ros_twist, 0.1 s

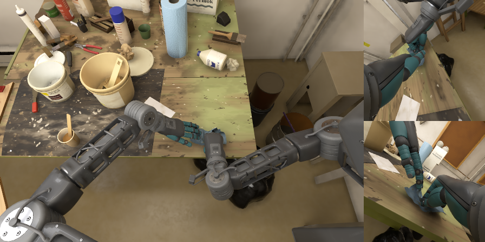R 440 103 816, 47 -5 -88, 87 -12 47, 0, tips 13 46 124, 17 55 127, 6 45 63, -10 43 56. L 460 239 841, 10 15 -98, 2 99 16, 29, tips 56 -104 74, 27 -143 97, 5 -153 102, -18 -145 97. Base. Camera 145 215 1587, 46 -3 -89, -13 -99 -4

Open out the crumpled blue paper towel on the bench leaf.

right_twist: {linear: {x: 0.000, y: 0.000, z: 0.000}, angular: {x: 0.00, y: 0.00, z: 0.00}}
right_gripper: {position: 0.000}
right_thumb: {thumb_x: 0.000, thumb_y: 0.000, thumb_z: 0.000}
right_index: {index_x: 0.000, index_y: 0.000, index_z: 0.000}
right_middle: {middle_x: 0.000, middle_y: 0.000, middle_z: 0.000}
right_ring: {ring_x: 0.000, ring_y: 0.000, ring_z: 0.000}
left_twist: {linear: {x: 0.028, y: 0.011, z: -0.026}, angular: {x: -0.11, y: -0.01, z: -0.14}}
left_gripper: {position: 0.029}
left_thumb: {thumb_x: 0.000, thumb_y: 0.000, thumb_z: 0.000}
left_index: {index_x: 0.000, index_y: 0.000, index_z: 0.000}
left_middle: {middle_x: 0.000, middle_y: 0.000, middle_z: 0.000}
left_ring: {ring_x: 0.000, ring_y: 0.000, ring_z: 0.000}
cmd_vel: {linear: {x: 0.000, y: 0.000}, angular: {z: 0.00}}
